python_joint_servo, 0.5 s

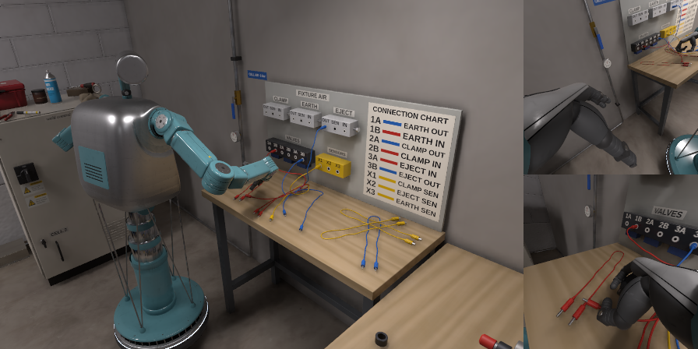R joints -24 59 17 102 104 -52 -19, 358 -381 59, -12 53 -84, 97 23 0, 11, tips 18 28 106, 18 65 108, 6 43 74. L joints -20 54 48 128 101 -86 1, 307 350 230, -17 -38 -91, -91 42 0, 96, tips 15 12 123, 21 -106 124, 4 -106 125. Torso joints 318. Base. Camera -813 -1308 790, 73 55 -41, 58 -81 -6
right.servo_j([-0.423, 1.032, 0.302, 1.783, 1.817, -0.906, -0.335])
right.gripper.move(0.011)
right.move_thumb(0.018, 0.028, 0.106)
right.move_index(0.018, 0.065, 0.108)
right.move_middle(0.006, 0.043, 0.074)
left.servo_j([-0.355, 0.945, 0.846, 2.235, 1.756, -1.508, 0.021])
left.gripper.move(0.096)
left.move_thumb(0.015, 0.012, 0.123)
left.move_index(0.021, -0.106, 0.124)
left.move_middle(0.004, -0.106, 0.125)
torso.move(0.318)
base.move(0.000, 0.000, 0.000)

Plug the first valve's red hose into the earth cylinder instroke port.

right.servo_j([-0.346, 0.991, 0.204, 1.702, 1.800, -0.894, -0.403])
